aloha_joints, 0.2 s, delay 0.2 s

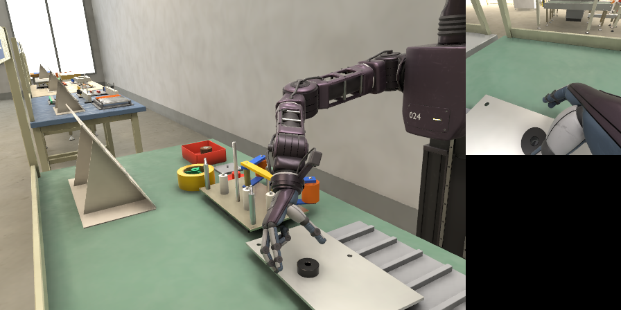R joints 83 8 -99 62 80 -37 75, 615 133 68, -17 60 -78, 98 1 -21, 81, tips 12 -11 103, 20 89 104, 5 90 105, -8 34 55, -18 32 50. Torso joints 657. Base. Camera 968 615 445, -42 -86 -30, -89 46 -7
[1.453, 0.133, -1.734, 1.077, 1.400, -0.642, 1.314, 1.00, 0.012, -0.011, 0.103, 0.020, 0.089, 0.104, 0.005, 0.090, 0.105, -0.008, 0.034, 0.055, -0.018, 0.032, 0.050, 0.657, 0.000, 0.000, 0.000]

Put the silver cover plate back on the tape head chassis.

[1.409, 0.114, -1.758, 1.062, 1.320, -0.611, 1.404, 1.00, 0.012, -0.011, 0.103, 0.020, 0.089, 0.104, 0.005, 0.090, 0.105, -0.009, 0.034, 0.055, -0.017, 0.032, 0.049, 0.657, 0.000, 0.000, 0.000]
